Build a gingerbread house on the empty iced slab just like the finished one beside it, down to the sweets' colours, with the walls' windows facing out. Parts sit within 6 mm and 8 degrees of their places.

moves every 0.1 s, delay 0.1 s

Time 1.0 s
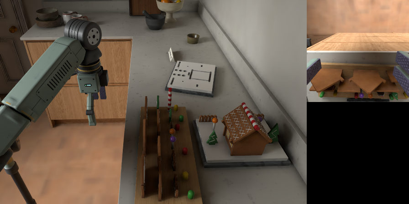C537 R456619398500600500496500600120e411601333

hold
R500497500
R500490500e500491500
R500482500e500482500
R500479500e500478499
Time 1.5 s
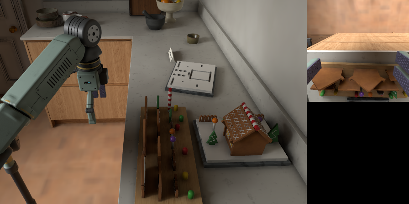C537 R457616398500600500496500600120e411600333

R500482500e500480499
R500489500e500488499
hold
hold
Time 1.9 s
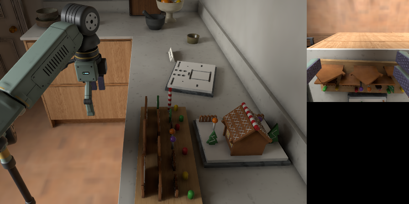C537 R456609398500600500496500600120e411592333

hold
hold
hold
B500502499
B501505497
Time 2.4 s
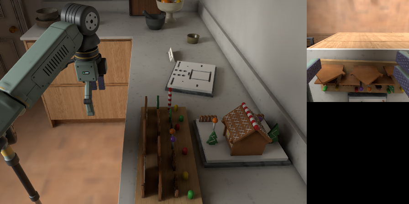C537 R456609398500600500496500600120e411592333

B502508495
B503511493
B504515490
B505519488
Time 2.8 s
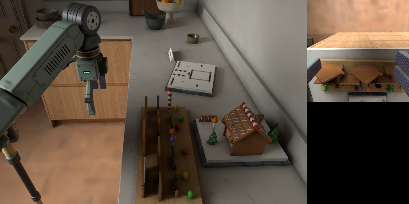C537 R457609399500600500497500600120e411592334

B506522486
B506524485
B507527483
B508530481
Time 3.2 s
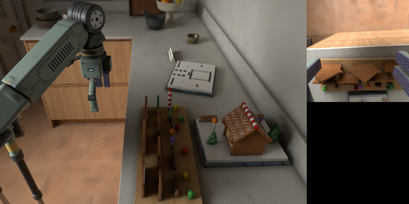C537 R459609402500600500502500600120e410592339

B509533479
B509536477
B510537477
B511539475
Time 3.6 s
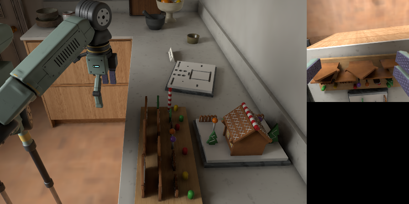C537 R463609407500600500508500600120e410592347

B511541474
B511542473
B512543472
B512544472
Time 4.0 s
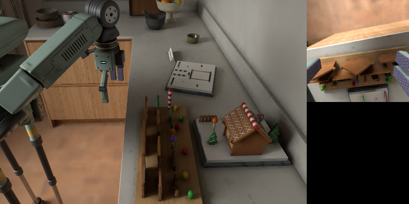C537 R468609413500600500515500599120e410592357

B512546471
B512547470
B513547470
B513547470
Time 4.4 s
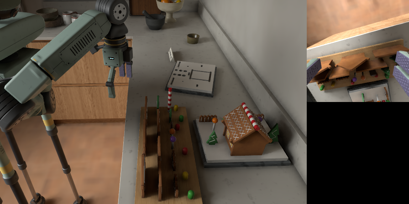C537 R473609419500600500524500597120e411592368

B513546471
B513546471
B513546470
B512545471
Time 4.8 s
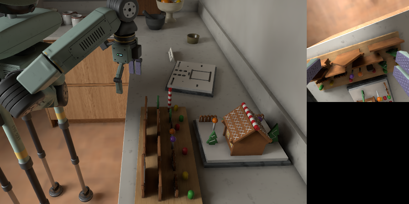C537 R480609425500600500532500595120e414592379

B511543473
B511542473
B511540474
B510538476
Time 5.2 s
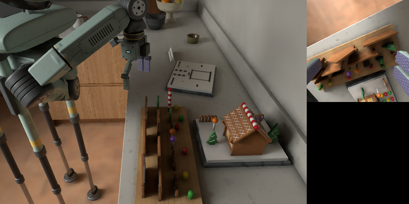C537 R486609430500600500540500592120e417592390

B510536477
B509534479
B509532479
B507530481
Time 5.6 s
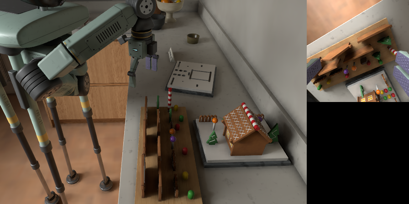C537 R492609433500600500546500589120e420592398

B507526483
B506523486
B505520488
B504517489
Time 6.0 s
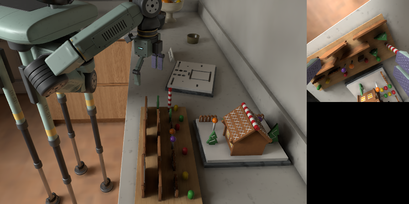C537 R496609435500600500550500587120e423592404

B503514491
B503511493
B502507496
B501504498
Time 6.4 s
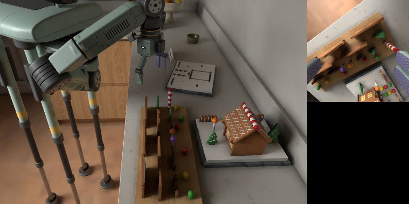C537 R498609436500600500552500586120e424592408

hold
hold
hold
R500501498500502500460
R498506492500510500460
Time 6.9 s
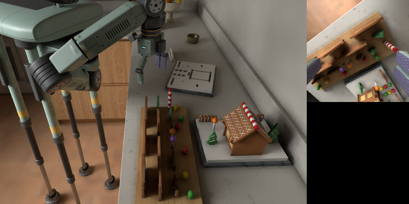C537 R498609437500600500552500585120e424592408

R496512484500519500460
R494516477500527500460
R493517476500530500460
R495512485500520500460e488505498
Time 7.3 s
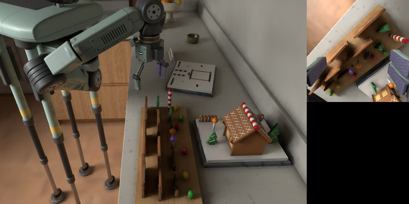C537 R497614431500600500571500570102e419592408

R498505494500508500460
R500500500500501500460
R500499500500500500460
R500499500500499500460
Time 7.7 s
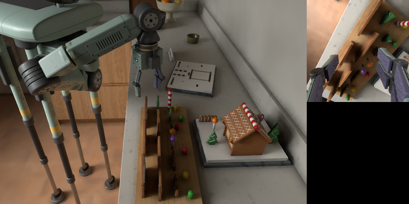C537 R496617427500600500583500556065e416593408

R500500500500499500465
R500501500500500500500
R500500500
hold
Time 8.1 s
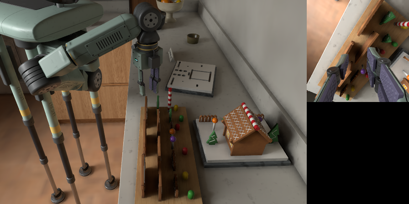C537 R496617427500600500583500556029e416593407

hold
R497509488500514500500e493505498
R494517477500527500500e487509497
R493522472500534500500e484512496
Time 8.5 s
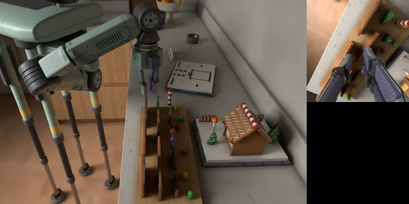C537 R496618425500600500586500551021e415594407

R494522476500533500500
R495522483500525500500
R497519489500516500500
R499512495499508500500
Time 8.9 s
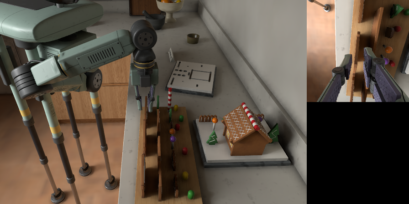C537 R493627415500600501600500508021e409598406

hold
hold
hold
R500515500
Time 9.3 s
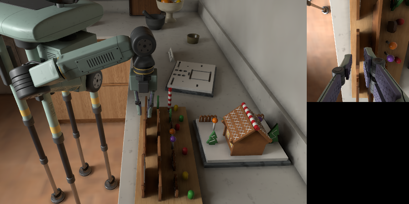C537 R493630414500600500600500501021e408598406

R500530500
R501533500501501499500
R501526500
R500517500500500500500
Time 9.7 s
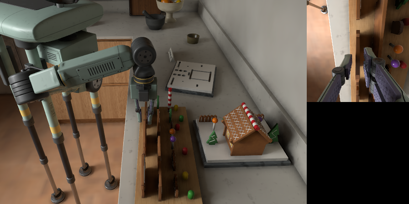C537 R493640414500600500600500501021e406603404

R499511500
R500505500
hold
hold
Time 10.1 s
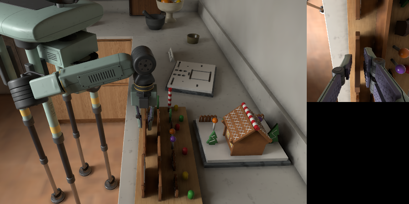C537 R493645414500600500600500501021e406605403

R500500500500500500486
hold
hold
hold
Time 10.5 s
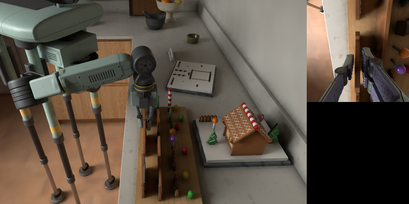C537 R493645414500600500600500501011e406605403

hold
hold
R500498500500500500497
R500488500
R500476500
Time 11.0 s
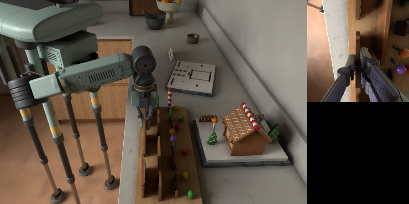C537 R493644414500600500600500501007e406605403

R500462501e505480508
R501452502500501500500e510481507
R505448506500509500500e517483505
R508449510500518500500e523485504
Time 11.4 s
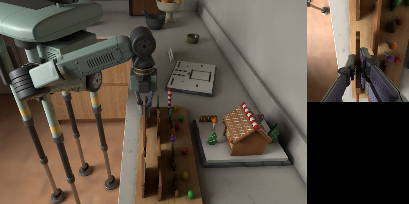C537 R493627415500600500600500499007e408599406

R512453516500526498500e523483506
R516458523501531496500e523485507
R522468531503534495500e522482509
R527478537504535496500e524485508
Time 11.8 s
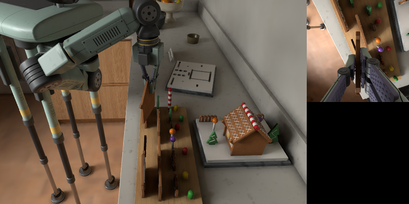C537 R499608423504600501592496461007e417592408

R530488541504535497500e527487508
R531495545504535499500e534492506
R531500545504535501500e540497504
R531503545504535502500e545501504
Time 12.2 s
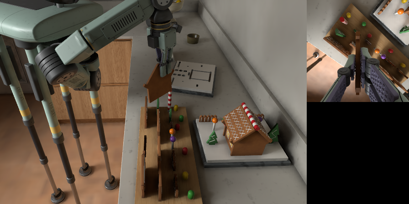C537 R511604440508600503562498421007e429587412

R531506543503535503500e547503507
R531508540502534503500e546503510
R532507541502535503500e547502514
R532507543501535502500e546502518
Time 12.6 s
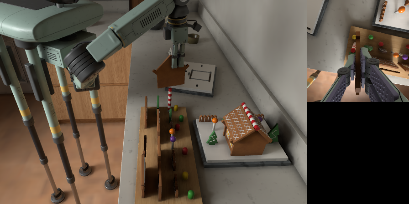C537 R524606458505600503516503401007e449587415

R531508544501535502500e545503521
R530509543501534502500e543503524
R532508542500535502500e542503527
R532508541500535502500e540502531
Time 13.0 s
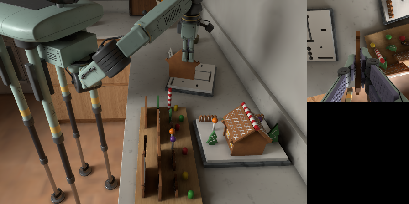C537 R536610476502600503467503406007e468588425

R533509542500536501500e537503533
R531511541499535501500e534503535
R531510541499534501500e532503538
R532510542499534500500e530503542
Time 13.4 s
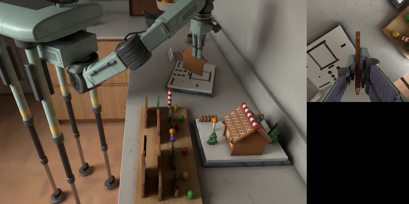C537 R550614494500600501424500434007e484589439

R532512542500534500500
R532515542500535499500
R531519541500535499500
R529523538500534499500
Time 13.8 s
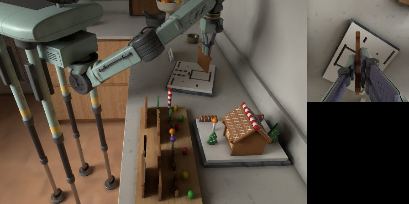C537 R563619512499600500402499478007e496590458

R525530532500532499500
R519535525500527499500
R511531514501518499500
R505522505501509499500
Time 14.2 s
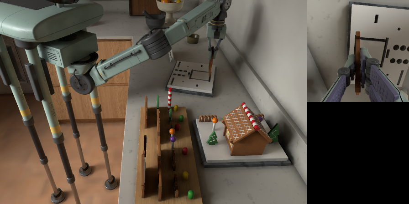C537 R572632525499600500402499520007e503596472

R502513500
hold
hold
hold
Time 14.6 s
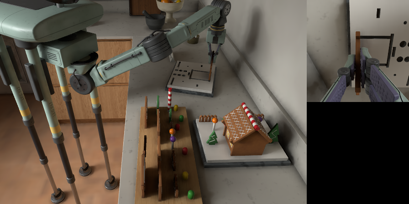C537 R573637526500600500403500525007e504598471

R500501499500500500500
R501503498499500500500
R502505498498500500500
R501504499
R500504500
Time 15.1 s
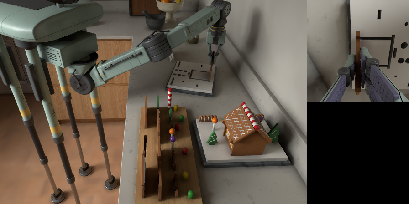C537 R573638525500600499403500525007e504598471

R500504500
R500504500
R500505500
R500506500
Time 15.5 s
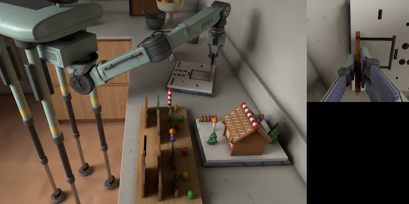C537 R573639525500600498403501525007e504598471

R501499499
hold
hold
R499500500
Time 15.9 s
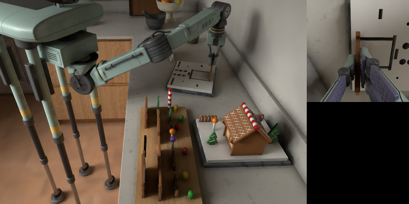C537 R573639525500600499403500525007e504599471

hold
hold
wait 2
R500500501
hold
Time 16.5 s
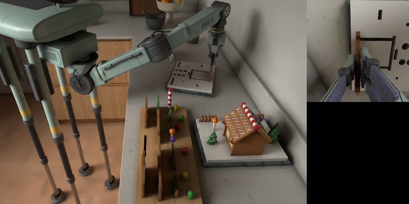C537 R573639525500600498403501525007e504598471

hold
R500502500
R500503500
R500504500
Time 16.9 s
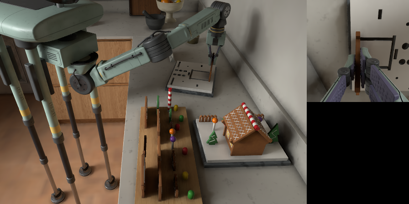C537 R573639525500600498403501525007e504598471

R500504500
R500504500
R500503499
R500502499
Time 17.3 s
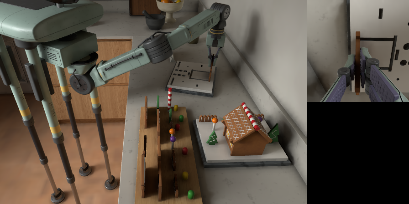C537 R573641526500600498403500525007e504599471

hold
hold
R500501500499500500514
hold
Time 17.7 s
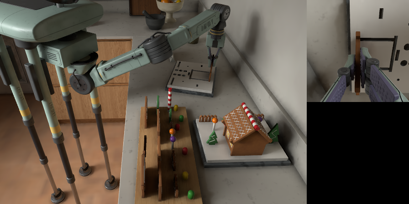C537 R573642525500600499403500525007e504599470

hold
hold
hold
hold
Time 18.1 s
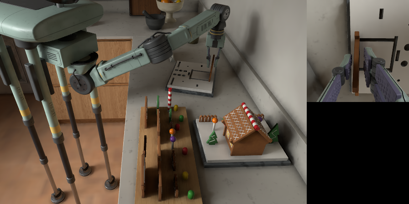C537 R573642525500600498403501525021e504599470

hold
hold
R500489500
R500477499
R495466495
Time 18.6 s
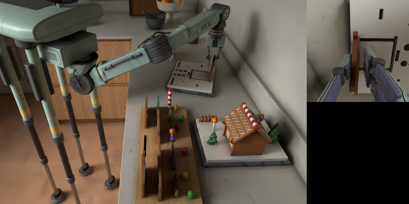C537 R573640525500600498403501525021e504599471

R488464488500499500500
R476475476500498500500
R466489466500496500500e482492449
R461497460501496501500e478498441
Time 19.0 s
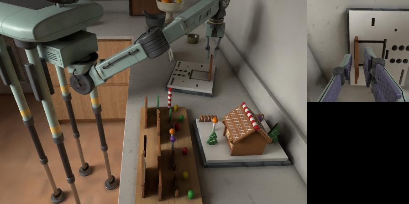C537 R568627520501600498403501524021e500592467

R460499460501495501500e474500444
R459500461500495501500e476507447
R460499462500496501500e476510452
R461500461501496501500e472508456
